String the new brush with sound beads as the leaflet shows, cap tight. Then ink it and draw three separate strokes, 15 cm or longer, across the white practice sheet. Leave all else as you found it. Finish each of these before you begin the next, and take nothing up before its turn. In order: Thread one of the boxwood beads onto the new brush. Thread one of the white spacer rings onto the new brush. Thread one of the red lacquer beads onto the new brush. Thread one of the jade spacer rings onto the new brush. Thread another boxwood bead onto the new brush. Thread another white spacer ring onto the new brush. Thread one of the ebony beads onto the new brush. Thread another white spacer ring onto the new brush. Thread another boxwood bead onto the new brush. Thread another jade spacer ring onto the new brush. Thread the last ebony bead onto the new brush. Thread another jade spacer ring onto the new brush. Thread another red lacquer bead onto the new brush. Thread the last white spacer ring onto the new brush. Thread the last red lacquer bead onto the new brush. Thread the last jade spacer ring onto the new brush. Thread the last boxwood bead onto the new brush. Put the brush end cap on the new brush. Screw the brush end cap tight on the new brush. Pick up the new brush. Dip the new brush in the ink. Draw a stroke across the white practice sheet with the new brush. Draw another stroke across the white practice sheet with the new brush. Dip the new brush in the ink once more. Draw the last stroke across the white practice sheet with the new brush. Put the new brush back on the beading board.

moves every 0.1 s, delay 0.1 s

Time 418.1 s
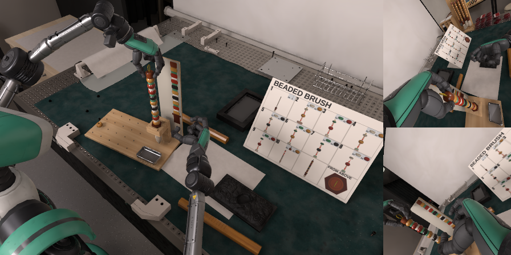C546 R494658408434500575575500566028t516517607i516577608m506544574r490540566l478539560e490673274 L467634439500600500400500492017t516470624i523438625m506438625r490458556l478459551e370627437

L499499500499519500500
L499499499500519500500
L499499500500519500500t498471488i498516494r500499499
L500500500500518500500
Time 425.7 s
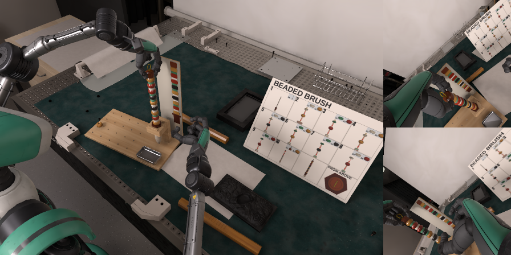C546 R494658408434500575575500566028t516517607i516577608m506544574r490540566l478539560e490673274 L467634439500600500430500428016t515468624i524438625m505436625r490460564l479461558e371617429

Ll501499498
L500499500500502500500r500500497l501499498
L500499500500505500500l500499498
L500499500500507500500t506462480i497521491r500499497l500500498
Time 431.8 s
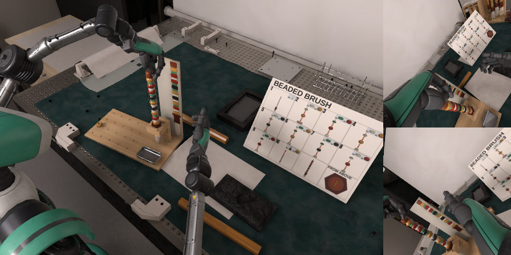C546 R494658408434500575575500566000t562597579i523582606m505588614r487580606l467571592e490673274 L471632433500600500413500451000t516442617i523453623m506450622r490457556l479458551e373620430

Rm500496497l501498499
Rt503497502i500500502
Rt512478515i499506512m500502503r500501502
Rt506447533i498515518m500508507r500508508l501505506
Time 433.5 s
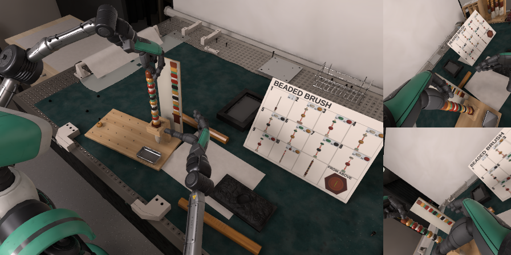C546 R493658408434500575575500566096t515489623i521600625m504604625r488605622l473601604e491673275 L471632433500600500413500451000t516442617i523453623m506450622r490457556l479458551e373620430

R486499516t500512500i500487500m500488500r500488500l500490504 Lt499541508i502476503m500477503r500502508l501503506
R484499519t500512500i500488500m500488500r500488500l500490503 L499499499500499500500i502476503r500502507l501502507
R482498520t500513500i500495500m500488500r500488500l500492501 Lm501479504l500501505
R483499517t500507500i500497500m500495500r500495500l500495500e507486515 L499500500500498500500t501523503i500483501m501489501r500501503e498496498
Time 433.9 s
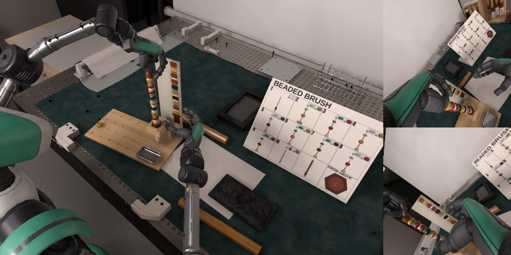C546 R486658417434500575575500566063t515507624i521583625m504586625r488586621l473586609e494669281 L471631433500600500413500450034t515477625i525430625m506427625r490460564l479461558e373619430

R486499514t500505500m500495500r500495500e505497513 L499500500500498500500l500500501
R488500512t500505500i500495500m500499500 L499500500500498500500r500500501
R489499512t499500500i500499500r500499500 L499499500500498500500m500499500
R486500516t500505500i500497500m500498500r500499500 L499500503500495500500
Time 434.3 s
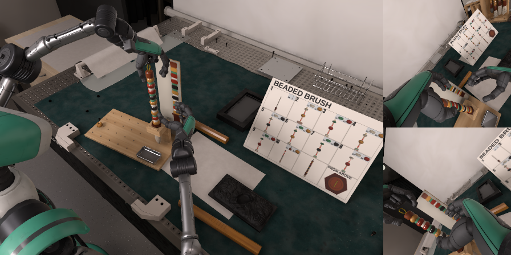C546 R481657421434500575575500566054t515513624i521580625m504583625r488582621l473584609e495672287 L471631433500600500415500448047t515484625i524422625m506422625r490460566l479461559e373618429

R482498522t500499500i500502500 L498500506500490500500
R478497527m500499500 L496500508500486500500
R476497528t500498500i500502500 L495500509500484500500
R475497528 L495500508500484500500
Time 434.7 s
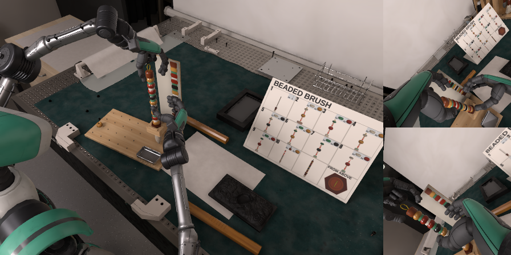C546 R472657433434500575575500566054t515512624i521581625m504581625r488582622l472584609e495682300 L470632436500600500425500433048t515485625i524422625m506422625r490460566l479461559e373617428

R476498526 L494501507500484500500
R478499523 L494502506500486500500
R481501520 L495503504500489500500
R483501516 L497504503501492500500
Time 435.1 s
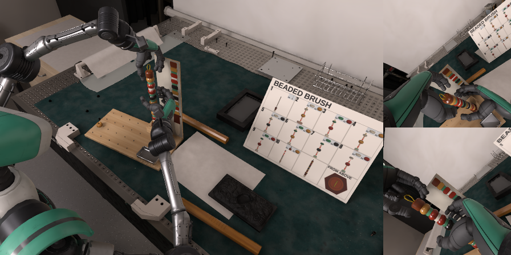C546 R463656443434500575575500566054t515512624i521581625m504581625r488582622l472584609e493689313 L468632439500600500440500420048t515485625i524422625m506422625r490460566l479461559e373616427

R485500512 L498504501501495500500
R488500508 L499503499500497500500
R491500505 L499501499
R495500502
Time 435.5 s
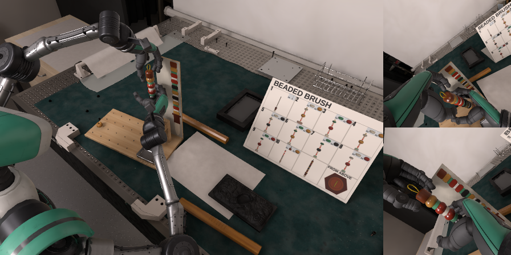C546 R459657447434500575575500566054t515512624i521581625m504581625r488582622l472584609e490692319 L467634439501600500445500417048t515485625i524422625m506422625r490460566l479461559e373616427

hold
hold
R498500501
R496500502e501498503
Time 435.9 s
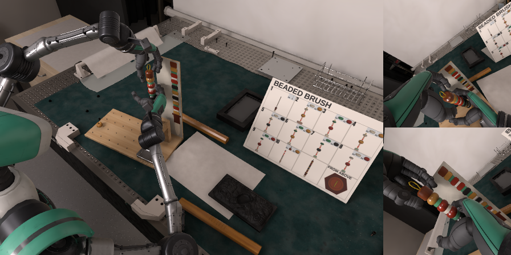C546 R458657447434500575575500566054t515512624i521581625m504581625r488582622l472584609e490692320 L467634439500600500445500417048t515485625i524422625m506422625r490460566l479461559e373616427

R495499503e501499504
R495499502 Le500497497
R496499501
hold
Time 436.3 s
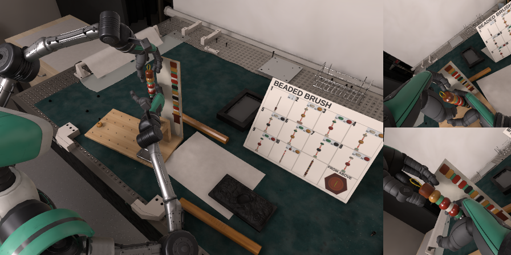C546 R456657448434500575575500566054t515512624i521581625m504581625r488582622l473584609e490692321 L467634439500600500445500417048t515485625i524422625m506422625r490460566l479461559e373615426

hold
hold
Ri500492500m500492500r500493500l500493500
Ri501493501m499493502r498492502l499486501
Ri501485498m500486496r498485497l499486501
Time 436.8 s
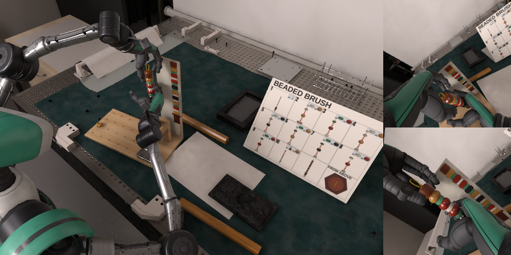C546 R456657448434500575575500566050t515512624i521577625m504577626r488578622l472580609e490692321 L467634439500600500444500417048t515485625i524422625m506422625r490460566l479461559e373615426

Ri501485497m501486495r499486497l500486499
Ri501485496m501486495r501486496l501487498
Ri500486495m501487494r502487495l501487498
Ri499487494m500487493r502487494l502488497
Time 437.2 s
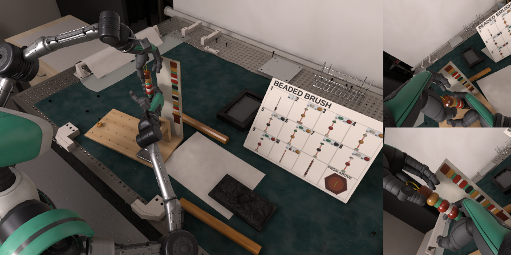C546 R456657448434500575575500566030t515512624i523557621m505558620r487558617l473560608e490692321 L467634439500600500445500417048t515485625i524422625m506422625r490460566l479461559e373615426

Ri498487493m500488492r502488493l503488496
Ri498488493m500489492r502488492l504489495
Ri498488492m501489491r501489492l505490494
Ri498489491m500490490r501490491l505491494
